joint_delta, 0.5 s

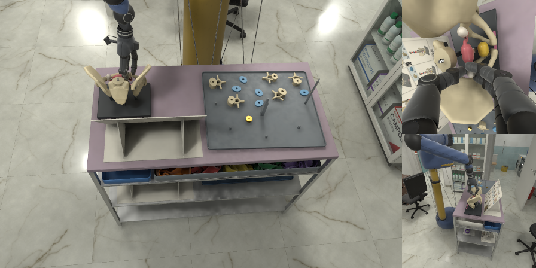R joints 87 132 -111 128 -60 -22 -48, 176 -764 1061, 16 -19 -97, -60 76 -25, 7, tips 0 -19 176, 15 1 172, -15 21 179. Torso joints 947. Base. Camera 1033 -1203 2159, -34 38 -86, 66 75 6

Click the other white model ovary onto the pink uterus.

R501500498500501499499516t500496500i500522506m500500499 B500500500
